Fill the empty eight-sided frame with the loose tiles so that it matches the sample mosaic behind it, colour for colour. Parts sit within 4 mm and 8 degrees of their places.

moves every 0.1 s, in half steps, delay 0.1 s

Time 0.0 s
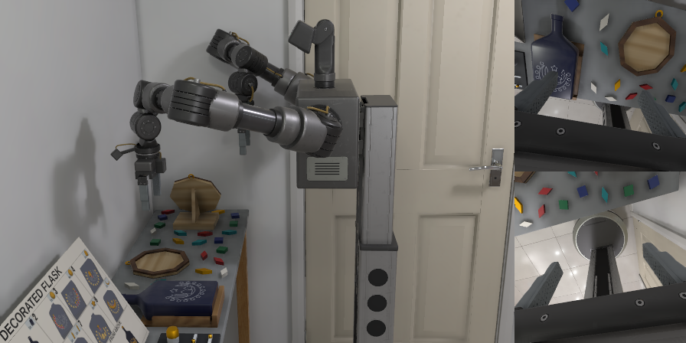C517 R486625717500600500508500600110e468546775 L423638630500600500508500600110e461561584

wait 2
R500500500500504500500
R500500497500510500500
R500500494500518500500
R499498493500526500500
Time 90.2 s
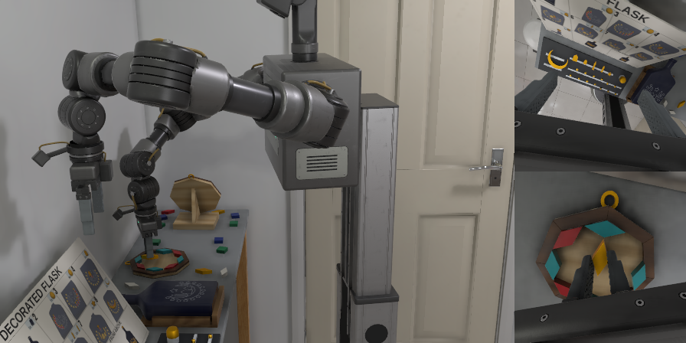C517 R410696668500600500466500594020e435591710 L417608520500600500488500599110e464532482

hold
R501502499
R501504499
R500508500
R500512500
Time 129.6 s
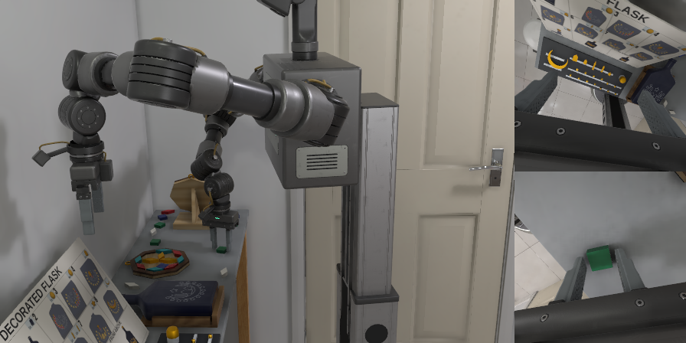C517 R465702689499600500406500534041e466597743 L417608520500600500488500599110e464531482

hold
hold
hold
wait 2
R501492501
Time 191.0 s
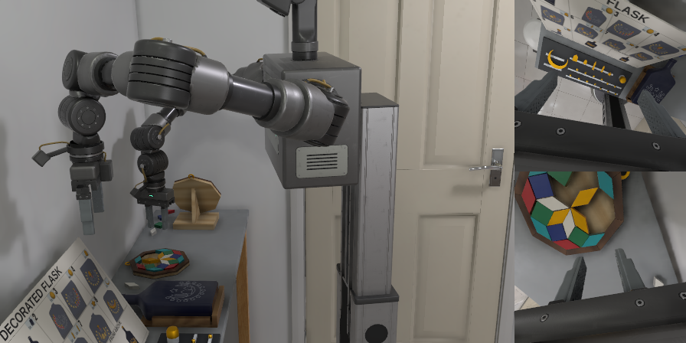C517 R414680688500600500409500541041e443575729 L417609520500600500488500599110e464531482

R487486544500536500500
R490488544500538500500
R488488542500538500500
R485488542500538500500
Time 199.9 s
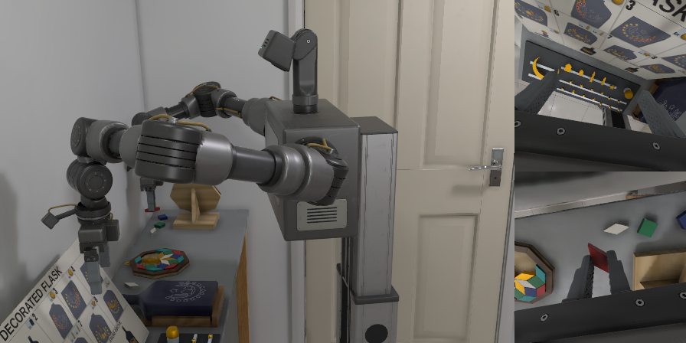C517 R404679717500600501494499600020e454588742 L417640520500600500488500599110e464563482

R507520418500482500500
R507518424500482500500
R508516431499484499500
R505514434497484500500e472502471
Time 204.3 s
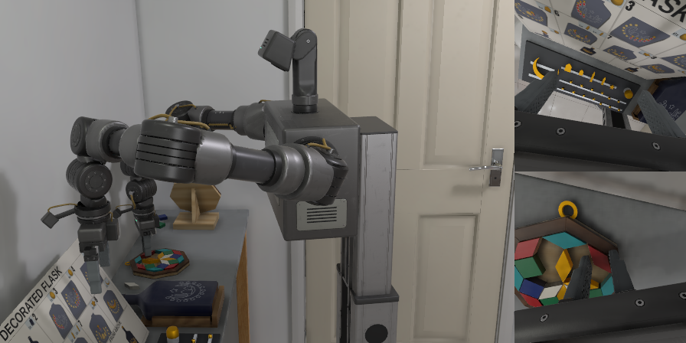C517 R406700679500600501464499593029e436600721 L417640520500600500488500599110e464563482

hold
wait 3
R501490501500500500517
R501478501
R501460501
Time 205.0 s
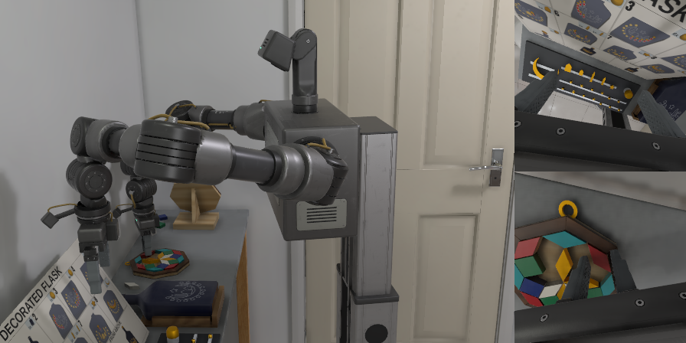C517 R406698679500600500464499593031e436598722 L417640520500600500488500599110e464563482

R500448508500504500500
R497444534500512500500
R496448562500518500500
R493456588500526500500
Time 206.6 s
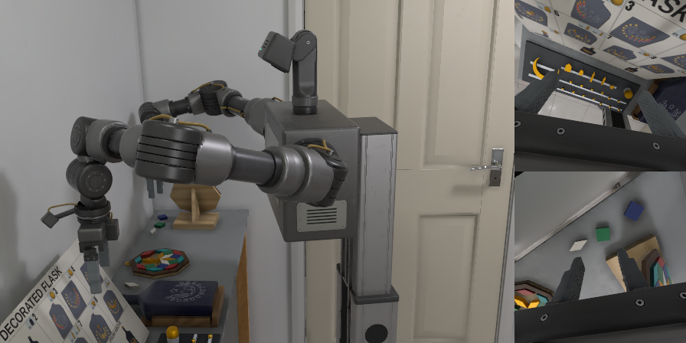C517 R403673750500600499544501590046e461587748 L417640520500600500488500599110e464563482

R501502555503538500500
R502504537501536501500
R504504527500536500500
R505506523500538500500
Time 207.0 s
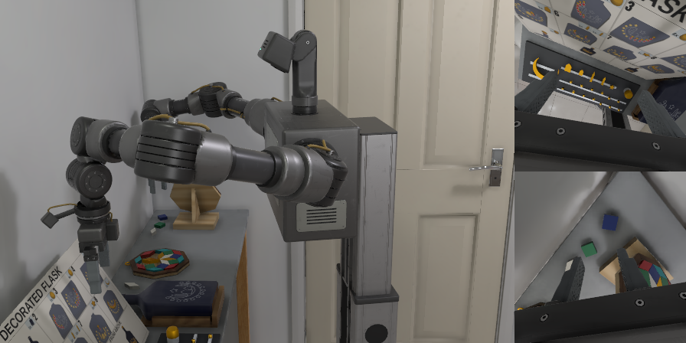C517 R404674759500600500567500574046e461589747 L417640520500600500488500599110e464563482

R504506524500538500500
R504506524500534500500e497500497
R504510521501530499500
R501530516501524501500
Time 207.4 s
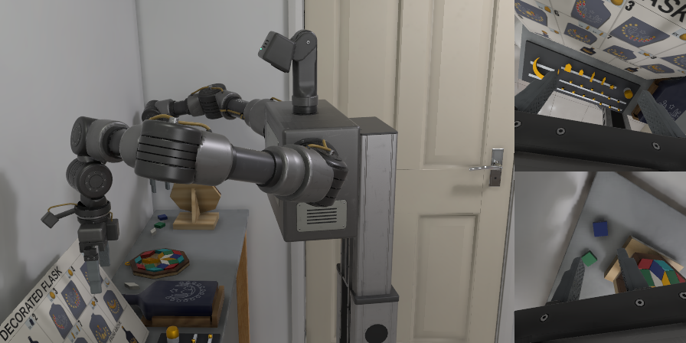C517 R405676764500600500584500555046e460589747 L417640520500600500488500599110e464563482

R500554508501516501500
R500564503500508500500
R500566500
R500558500
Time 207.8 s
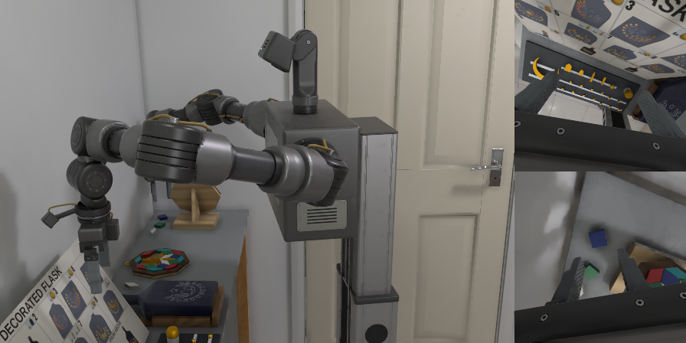C517 R404688765500600500588500548046e458596746 L417640520500600500488500599110e464563482

R500550500
R500542500
R500536500
R500530500
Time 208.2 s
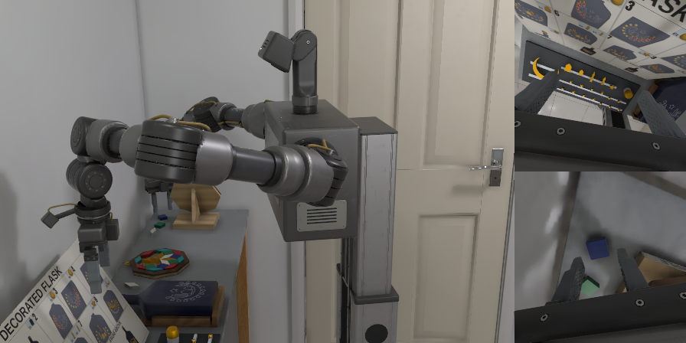C517 R404698765500600500588500548046e456602744 L417640520500600500488500599110e464563482

R500524500
R500516500
R500510500
hold
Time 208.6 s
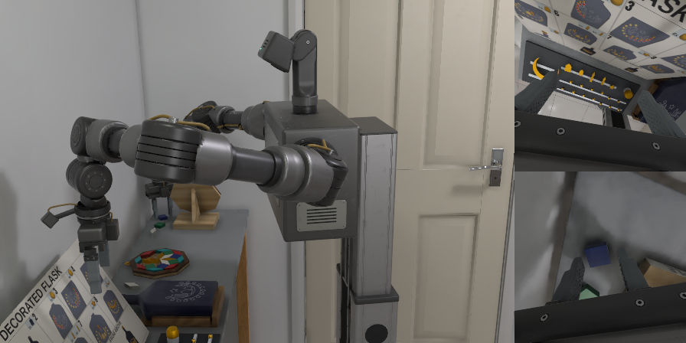C517 R404702765500600500588500548046e455605743 L417640520500600500488500599110e464563482

hold
hold
R500500500500500500478
hold
hold
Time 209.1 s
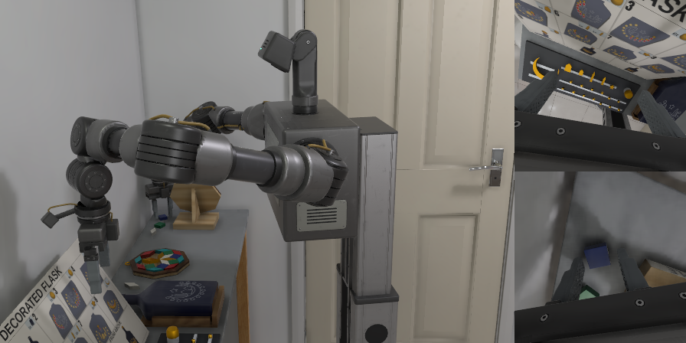C517 R404702765500600500587500548033e455605743 L417640520500600500488500599110e464563482

hold
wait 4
R500490500
R501480499
R503462500
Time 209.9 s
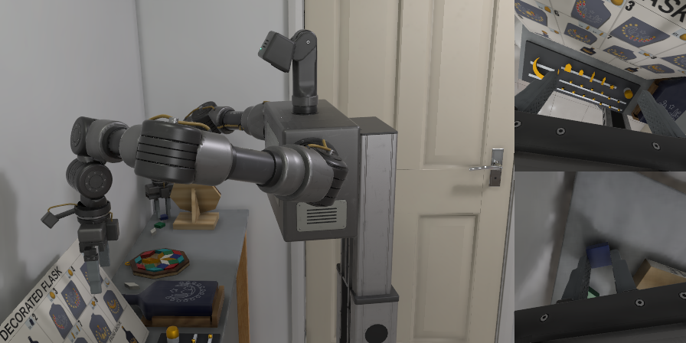C517 R404701765500600500587500548029e456604743 L417640520500600500488500599110e464563482

R500446500
R500424500
R500414497
R500416492500492500500
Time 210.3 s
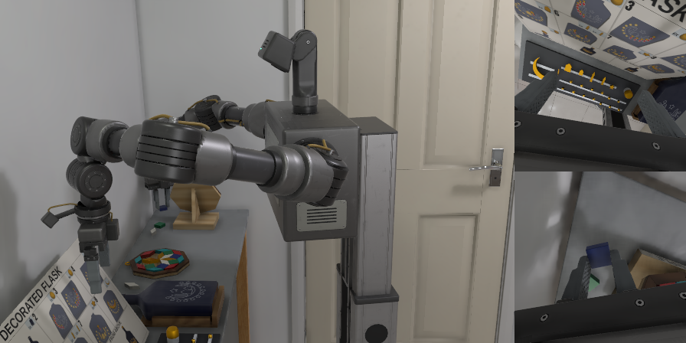C517 R404688765499600500588500548029e459596746 L417640520500600500488500599110e464563482

R499426487500482500500
R497454480501472499500
R497480477501466499500e500480500
R496492476500464500500e500484497
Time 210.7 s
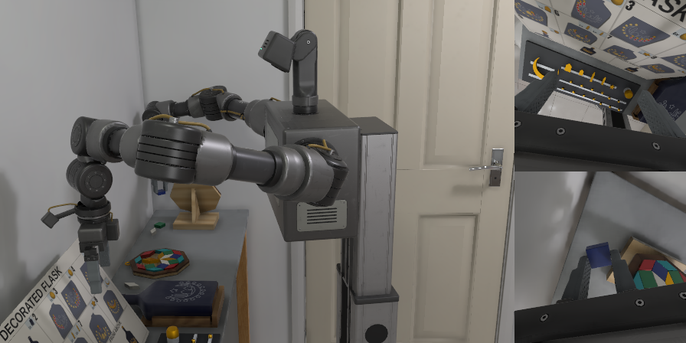C517 R404675762500600501579500561029e461590747 L417640520500600500488500599110e464563482

R495494474499462499500
R497494475499462499500
R496490473500464500500
R499494465500464500500
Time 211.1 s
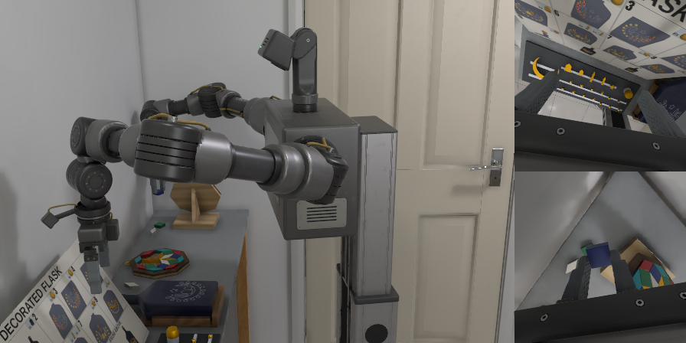C517 R403674757500600500560500580029e461588747 L417640520500600500488500599110e464562482

R499500453500464500500
R499506439500462500500
R501508429500462500500
R502506425500464500500
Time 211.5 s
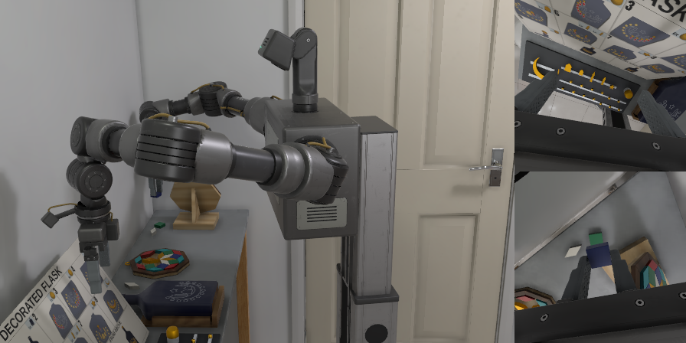C517 R403674746500600501536499593029e461588747 L417640520500600500488500599110e464562482

R504506424499464499500
R504506427499464499500e486492489
R502506428497462500500
R502508434499464501500
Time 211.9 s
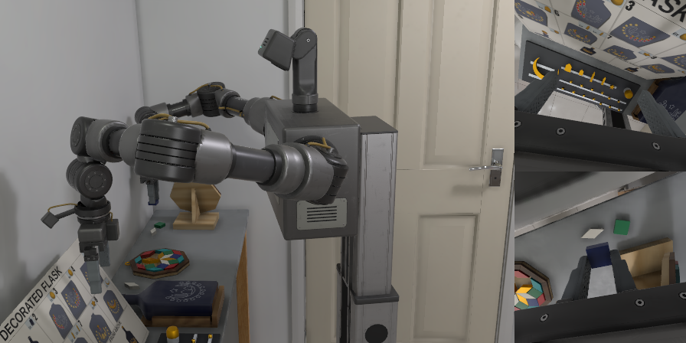C517 R403676730500600501510499600029e458587745 L417640520500600500488500599110e464563482

R506510438500464500500
R509514444500462500500
R512514446499462499500
R512514449500464500500
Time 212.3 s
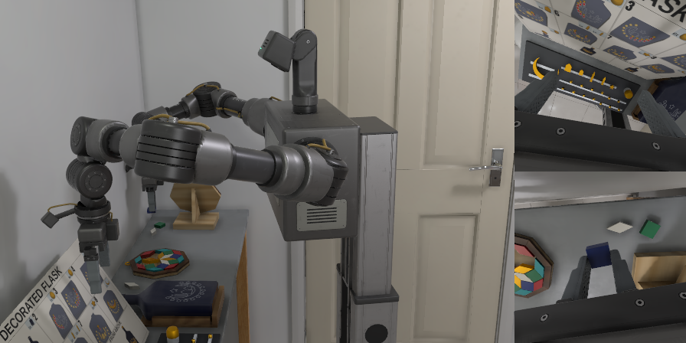C517 R405678718500600500482500598029e455587743 L417640520500600500488500599110e464563482

R513514448500464500500
R512512449500464500500
R511512448500464500500e480496483
R511510451500464500500
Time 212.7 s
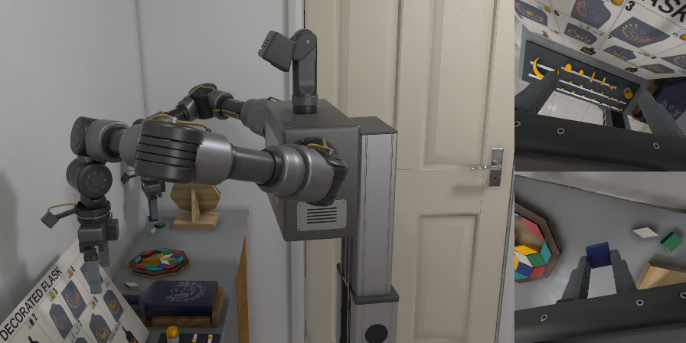C517 R407681707500600501457499590029e451588739 L417640520500600500488500599110e464563482

R510508453499466499500
R510508456499468499500
R510508459500470500500
R512510461500470500500
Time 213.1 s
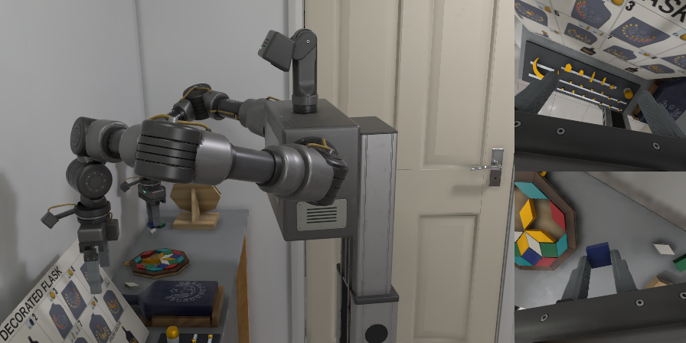C517 R409683697500600500436500577029e447588736 L417640520500600500488500599110e464563482

R509510463500472500500
R508510465500474500500
R509508466500476500500
R509506469500478500500
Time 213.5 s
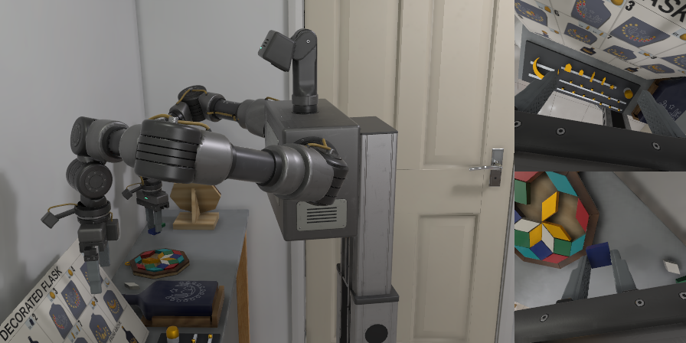C517 R411685690500600501422499563029e444589732 L417640520500600500488500599110e464563482

R509506472500480500500
R507508473499480501500e487496484
R506508475499482501500e487494484
R505506479500484500500e489500486
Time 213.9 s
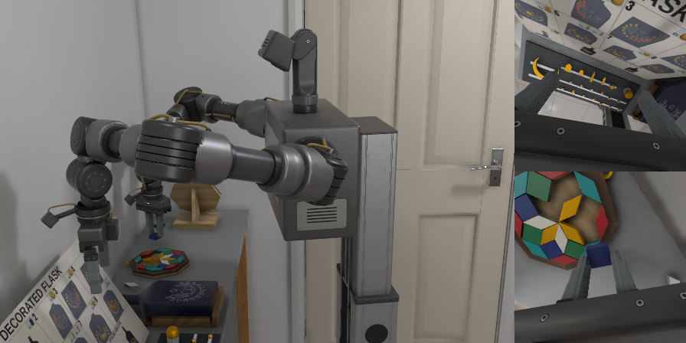C517 R413687684499600500414499550029e441589728 L417640520500600500488500599110e463562482

R506510480500486500500
R503518486500490500500
R499526490500492500500
R499528496
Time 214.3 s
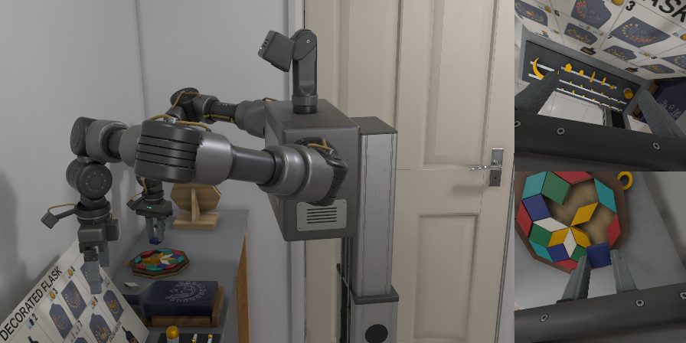C517 R414690680499600500409499542029e439591726 L417640520500600500488500599110e464563482

R500526500
R500520500
R500516500
R500510500
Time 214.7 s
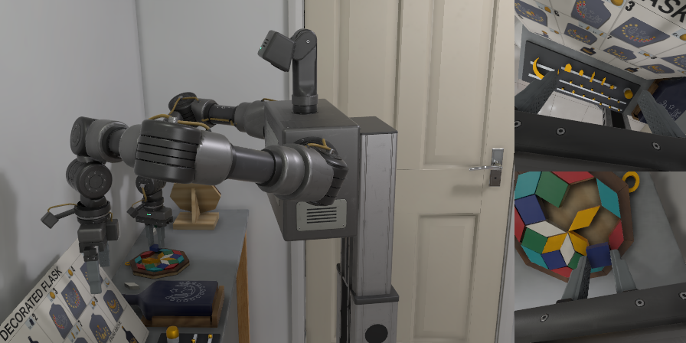C517 R413695679499600500409499541029e438594725 L417640520500600500488500599110e464563482

R500506500
R500504500
hold
hold
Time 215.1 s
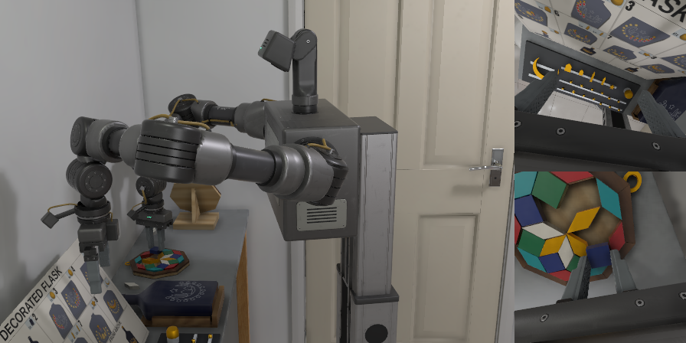C517 R413696679499600500409499541029e438595725 L417640520500600500488500599110e464563482

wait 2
R500500500
R500502500
R500504500
R501504501
R501504501
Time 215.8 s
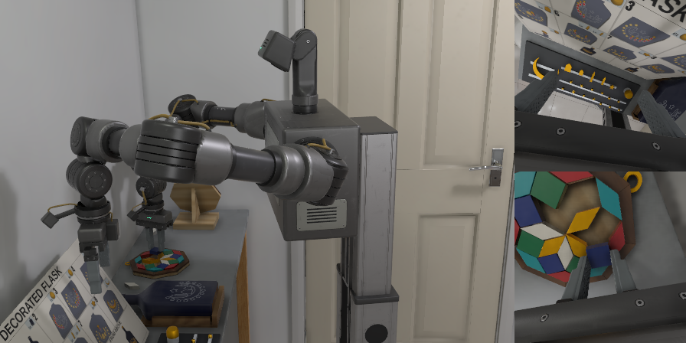C517 R413697679499600500409499541029e438595725 L417640520500600500488500599110e464563482

hold
R500502500
R500502500
hold
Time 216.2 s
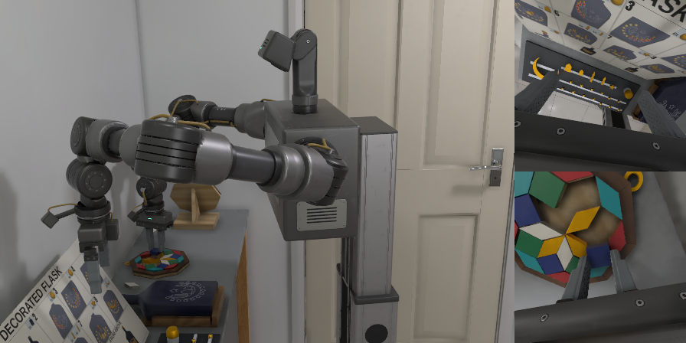C517 R413697680499600500409499541029e438596725 L417640520500600500488500599110e464563482

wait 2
R500502500
hold
R501504501
R501504501
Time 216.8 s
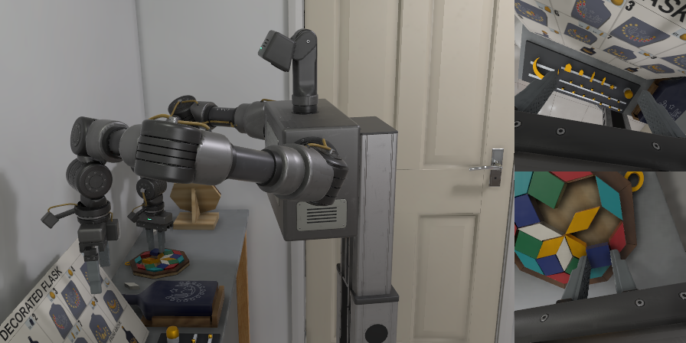C517 R413698680499600500409499541029e438596725 L417640520500600500488500599110e464563482

hold
hold
hold
R500500500500500500514
R500500500500500500508
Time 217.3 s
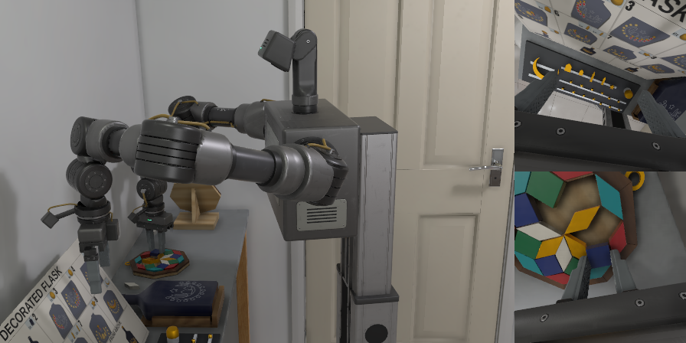C517 R413698680499600500409499541029e438596725 L417640520500600500488500599110e464563482

hold
hold
hold
hold
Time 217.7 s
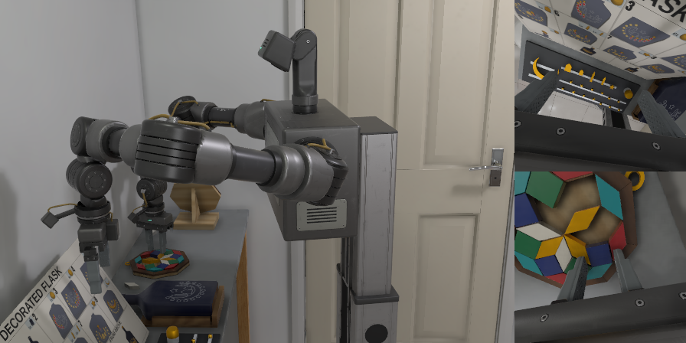C517 R413699680499600500409499541037e438596725 L417640520500600500488500599110e464563482

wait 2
R500492500500500500508
R499482501
R497468508500496500500
R497458520500492500500
R494466542500482500500
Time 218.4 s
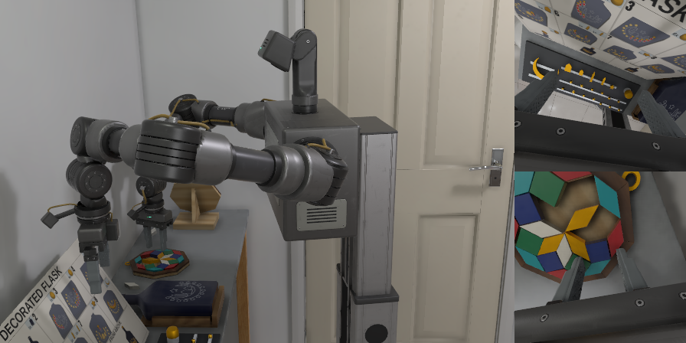C517 R413694681499600500408499539045e440593727 L417640520500600500488500599110e464563482

R489484561500474500500e526480533
R485496576500468500500
R485498582500464500500
R485500585501464499500
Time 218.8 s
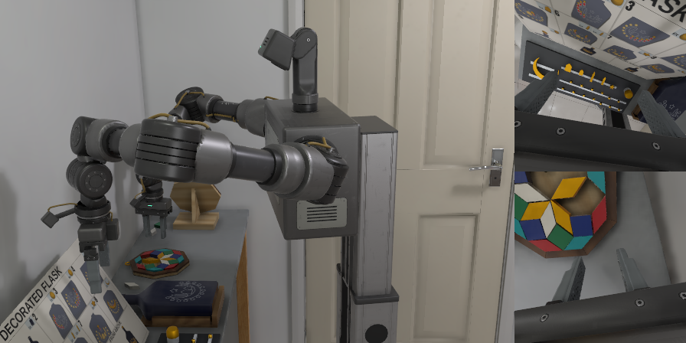C517 R410690694499600500402499521045e446590735 L417640520500600500488500599110e463562482

R482498582501464499500
R482498579500466500500
R483498578500466500500
R485498573500468500500
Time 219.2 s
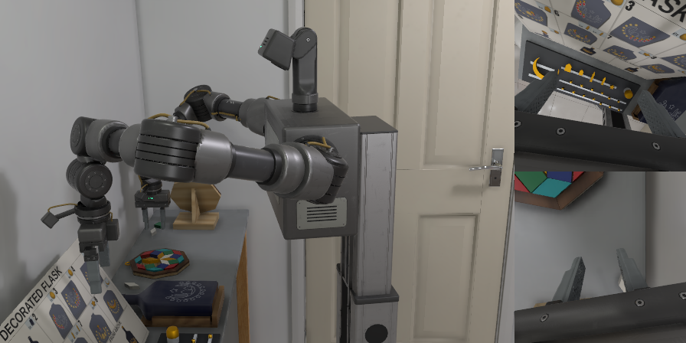C517 R407690711500600500400500495045e452590740 L417640520500600500488500599110e464562482

R485500568501470501500
R486502563501474501500
R488504556501476501500
R491516542500480500500
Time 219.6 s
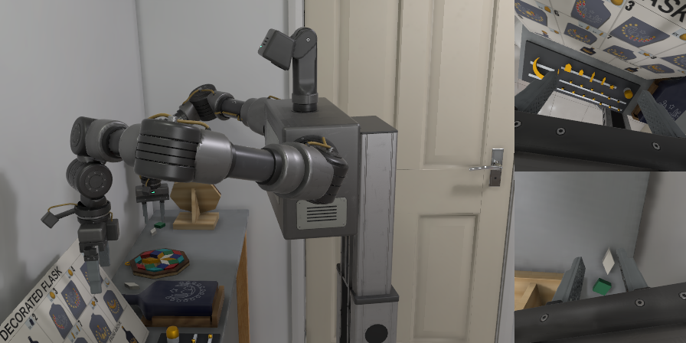C517 R404690726500600500403500474045e454590742 L417640520500600500488500599110e464562482

R494532531500486500500e499526501
R496538518e500538500
R500538508501498501500
R499532501
